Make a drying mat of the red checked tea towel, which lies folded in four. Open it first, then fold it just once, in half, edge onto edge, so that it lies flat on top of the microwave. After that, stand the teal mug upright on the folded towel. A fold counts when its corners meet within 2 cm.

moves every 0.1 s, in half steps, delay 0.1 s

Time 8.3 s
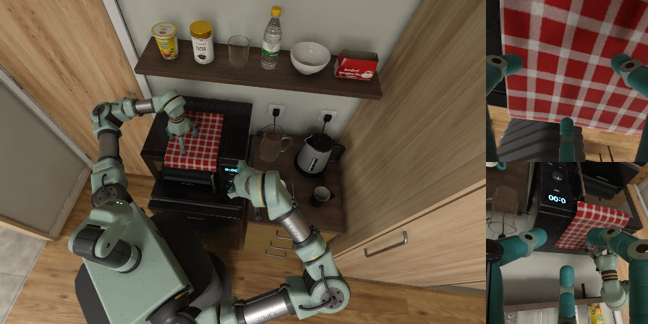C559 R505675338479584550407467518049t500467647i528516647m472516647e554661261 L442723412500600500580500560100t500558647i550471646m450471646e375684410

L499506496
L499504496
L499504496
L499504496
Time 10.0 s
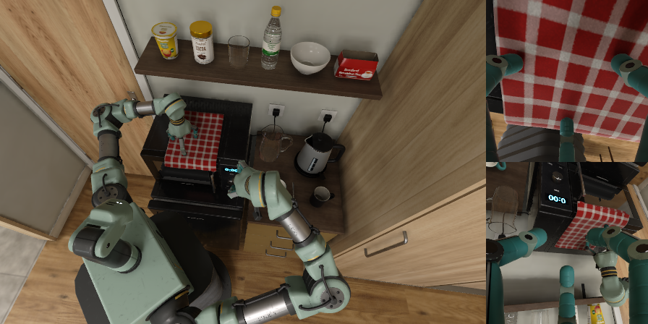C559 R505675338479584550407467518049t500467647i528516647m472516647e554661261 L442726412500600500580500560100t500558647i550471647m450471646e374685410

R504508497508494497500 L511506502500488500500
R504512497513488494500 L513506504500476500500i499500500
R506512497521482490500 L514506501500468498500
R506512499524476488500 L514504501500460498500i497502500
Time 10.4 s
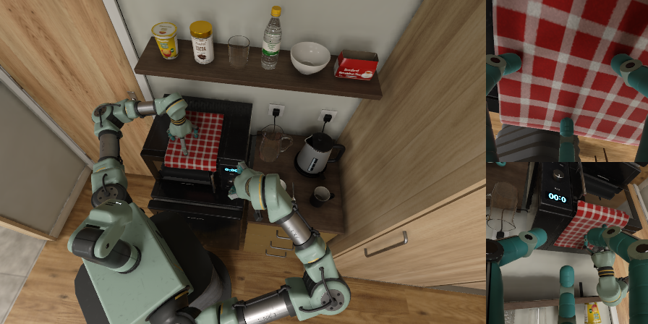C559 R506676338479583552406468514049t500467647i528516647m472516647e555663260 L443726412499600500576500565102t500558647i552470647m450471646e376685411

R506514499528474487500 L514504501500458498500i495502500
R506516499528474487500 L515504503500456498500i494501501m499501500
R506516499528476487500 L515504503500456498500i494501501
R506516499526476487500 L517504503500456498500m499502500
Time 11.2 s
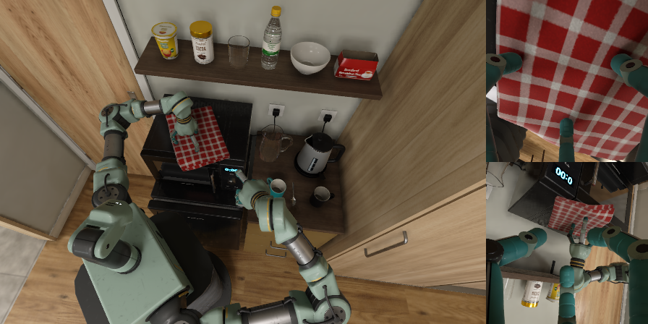C559 R508681339473567569404484478049t500467647i528516647m472516647e559679251 L448726414499600500536500593101t500558647i552471646m450470646e381687412

R502518502527478481500 L518504507500456498500
R503518504529480479500 L518504507502454498500
R501518506529480479500 L518504509502456498500i494501501
R501518506529482479500 L518504511502456500500m500502500e521500504
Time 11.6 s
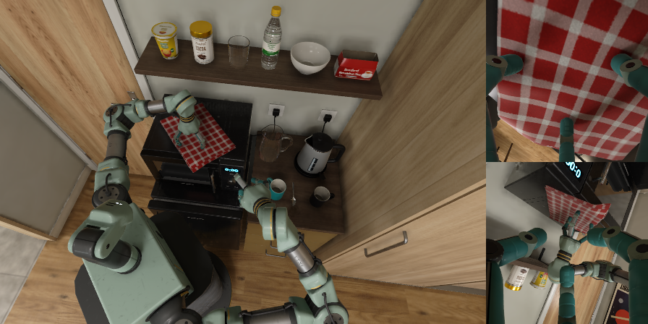C559 R508685340470558576407499464049t500467647i528516647m472516647e560687247 L452726416499600499511501599100t500558647i550471646m450471647e385688413

R501516506527482479500 L518504511502456500500
R501518506527480479500 L520504511502454500500i495501501
R501516506527480481500 L520504511502456498500
R501514504524484484500 L516504509502462498500i496500501e513502502
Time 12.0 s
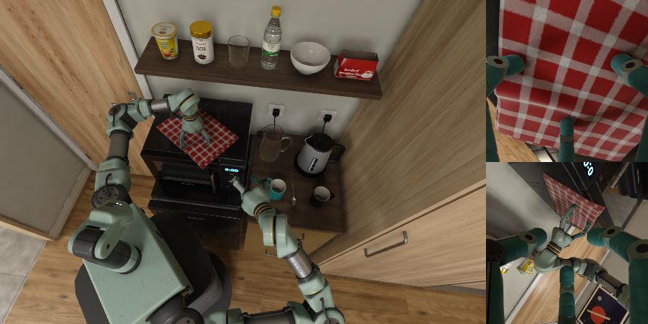C559 R508688342469549581412518455049t500467647i528516647m472516647e559695244 L455726418499600499486501599099t500558647i549471647m450471647e388688413

R500510502518488487500 L511504506502472498500i497500501e513498502
R500504500511494492500 L507504503504484499500m499501500e506498501
hold
hold
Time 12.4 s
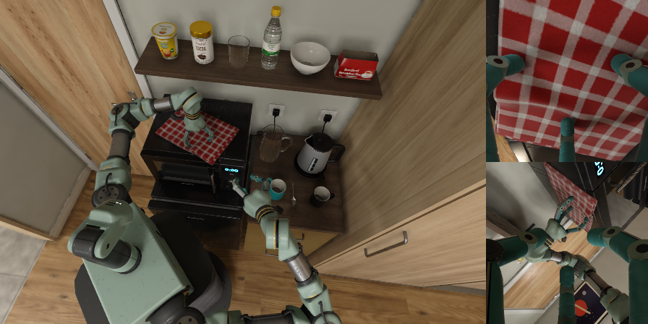C559 R509690343466542584418531451049t500467647i528516647m472516647e559700241 L457726419500600499468501595099t500558647i550471647m450472647e390687414

hold
Li497500501
Lm499500500
hold
R498500498502498498500 L500502498t500493500i493503500m506503500
R496502501506496491500 L500490498t500488500i490505500m511505500
R491506506513492483500 L503480495t500489500m511506500
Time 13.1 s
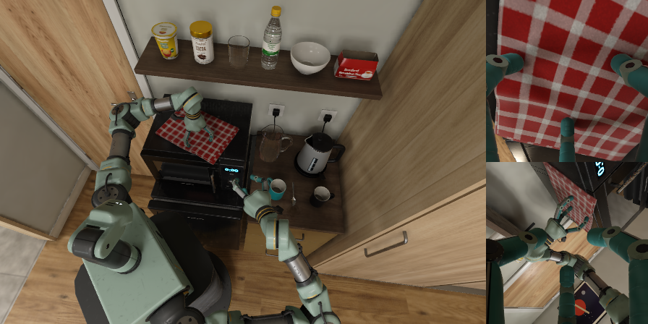C559 R509690343466542584419531451049t500467647i528516647m472516647e559701241 L457726419499600499467500594098t500557647i550472647m450472647e390687414

R488512512520488476500 L511470492t500493500i490506500m511506500
R484514515527486471500 L520470484502500498500t500492500i490506500m509505500e523482504
R484516515531486468500 L527476481502502498500t500496500i496503500m504503500e527480501
R484516513533488468500 L531484478t500495500i495503500m504502500
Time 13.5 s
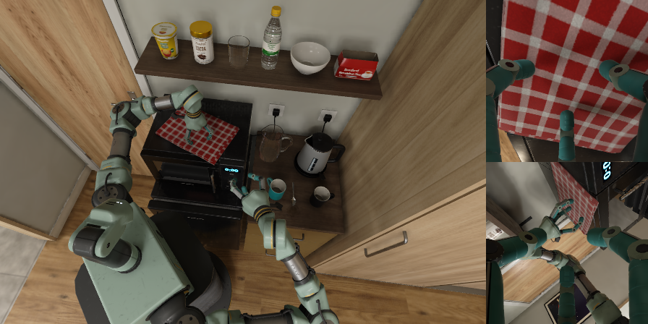C559 R507692345465538586426546450049t500467647i528516647m472516647e558704242 L459723419500600500467500594071t500545647i538478647m463479647e392685414

R484518513533490470500 L535492478502504500500t500497499i495503499m504503499
R484516515533490470500 L537494477500504500500t500484496i479512493m520511493
R484516515533490470500 L537498477500506500500t500498500i497501500m503501500
R484514513533490468500 L535500478i504497501m496497501
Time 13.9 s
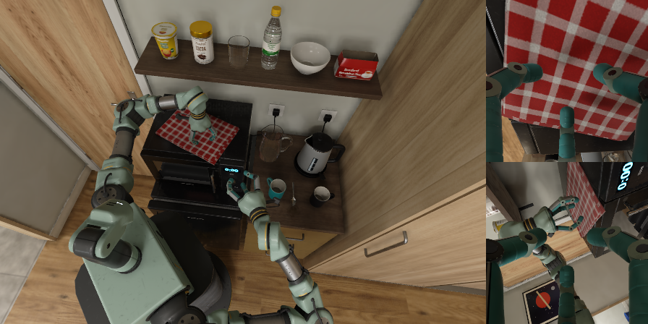C559 R505695348465527590440568457049t500467647i528516647m472516647e556711242 L464721415500600501469499595052t500536645i529484645m471484645e397683414

R482514513533490468500 L531504478500506500500t500506502
R481510509529492470500 L525508481i505497501
R485506505524494475500 L514510487500504500500
R490502500517496483500 L505508493
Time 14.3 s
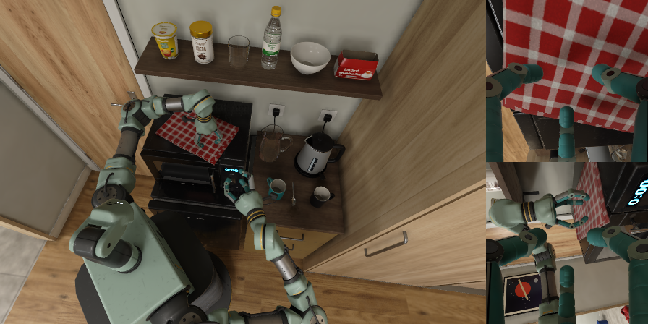C559 R502697352464517592457585468049t500467647i528516647m472516647e554717242 L470722412500600501472499596059t500538646i532481646m468481646e402684415

L500504498
hold
hold
hold
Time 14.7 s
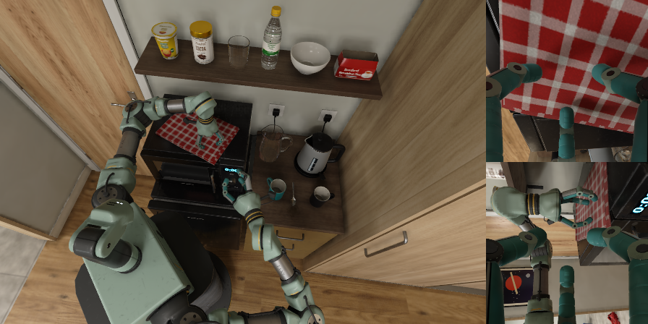C559 R501697352464513592465590474049t500467647i528516647m472516647e553719242 L471724412500600500473500596059t500538647i533481647m468481646e403685415

hold
L499498496
L499502496
L499504496
L499504496
L499504496
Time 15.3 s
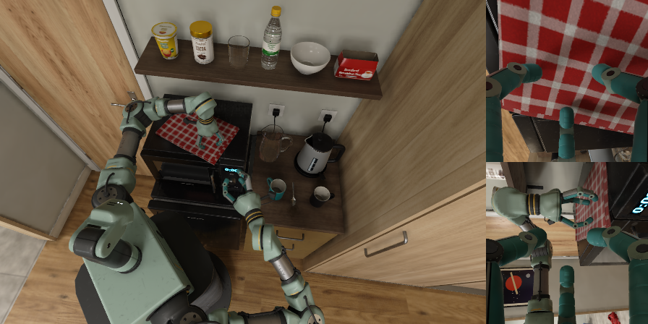C559 R501698352464513592464590474049t500467647i528516647m472516647e553719242 L471724412500600500473500596059t500538647i533481647m468481646e403685415

L499504496
L497504496
L497504496
L497504496
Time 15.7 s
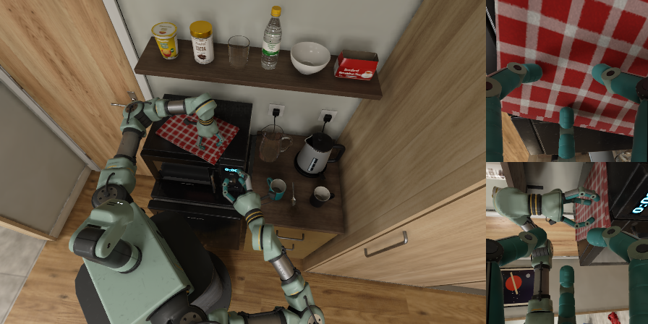C559 R501698352464513592464590474049t500467647i528516647m472516647e553719242 L471725412500600501473500596059t500538647i533481647m468481646e403686415

L500506498
L500504498
L500506498m499500501
L499496496
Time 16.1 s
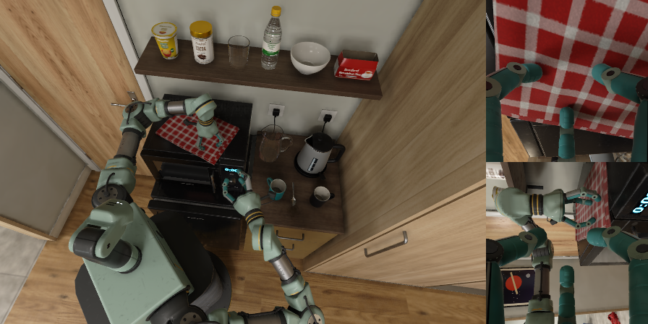C559 R501697352464513592464590474049t500467647i528516647m472516647e553719242 L471726412500600500473500596060t500538647i533481646m468481646e403686415

hold
hold
hold
hold
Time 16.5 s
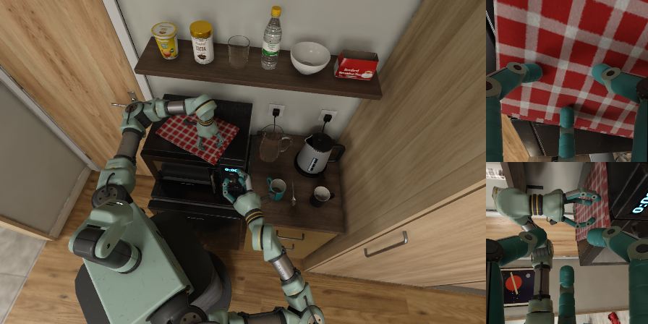C559 R501698352464513592464590474049t500467647i528516647m472516647e553719242 L471726412500600500473500596060t500538647i533481647m467481647e403686415

hold
Lt500495500i496502500m504503500
L500498498
Lt500495500i496502500m505502500
Lt500495500i496503500m505502500
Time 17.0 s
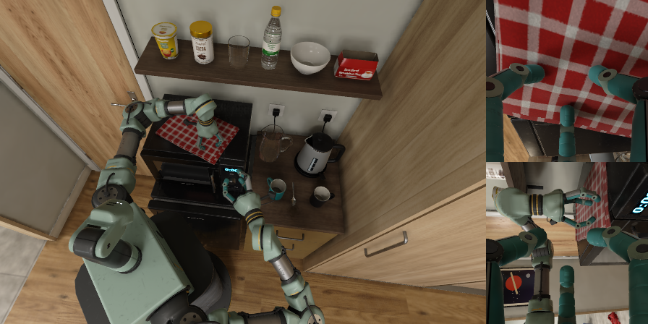C559 R501697352464513592464590474049t500467647i528516647m472516647e553719242 L471726412500600500473500596053t500534647i530483647m470483647e403686415

Lt500495500i496503500m505502500
Lt500495500i496503500m505503500
Lt500495500i495502500m505503500
Lt500495500i495502500m505503500
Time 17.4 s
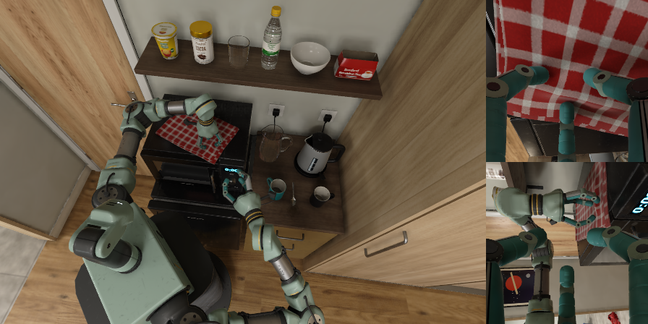C559 R501697352464513592464590474049t500467647i528516647m472516647e553719242 L471726412500600500473500596042t500528646i526485647m475485647e403686415

Lt500495500i495502500m505503500
Lt500495500i495503500m505503500
Lt500495500i495503500m505503500
Lt500495500i495503500m505503500
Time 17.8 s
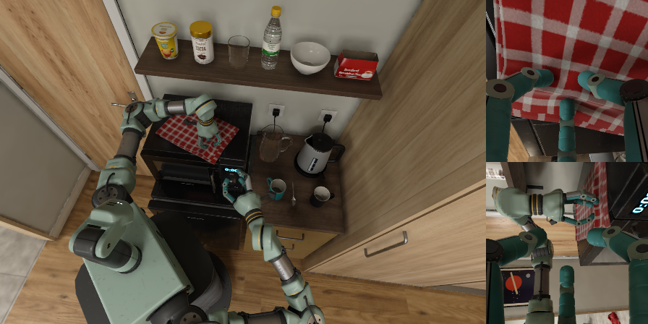C559 R501697352464513592464590474049t500467647i528516647m472516647e553719242 L471726412500600500473500596030t500521646i521488647m480488647e403686415

Lt500495500i495503500m505503500
Lt500495500i495503499m506503499
Lt500495500i495503499m506503499
Lt500495500i495503499m506503499
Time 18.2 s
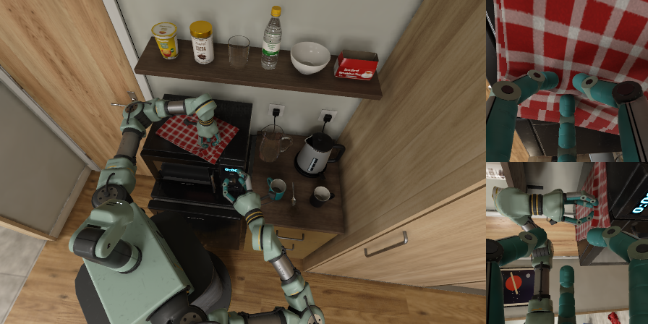C559 R501697352464513592464590474049t500467647i528516647m472516647e553719242 L471726412500600500473500596016t500514647i515491647m486492647e403686415

Lt500495500i496503500
Lt500495500i496502500m504502500
L499498496t500495500i496503500m504502500
Lt500495500i495503500m504502500
